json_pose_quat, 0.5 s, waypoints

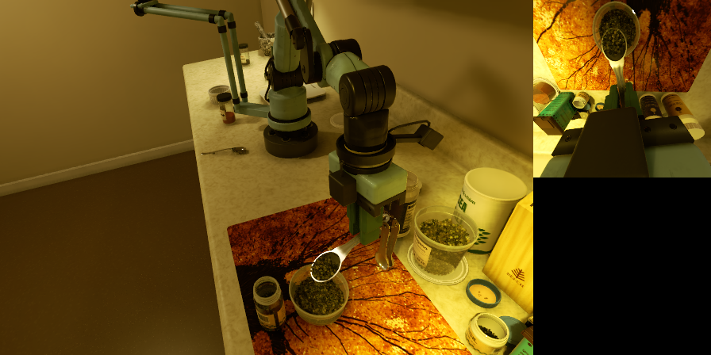R 360 308 129, 2 7 -100, -57 -82 -7, 14. Camera 681 374 486, -64 -46 -61, -50 86 -12
{"arm": {"position": [0.360, 0.308, 0.129], "rotation": [0.035, -0.953, 0.300, 0.003], "gripper": 0.014}}

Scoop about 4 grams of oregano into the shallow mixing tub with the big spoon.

{"arm": {"position": [0.409, 0.312, 0.142], "rotation": [0.175, -0.779, 0.568, 0.201], "gripper": 0.000}}
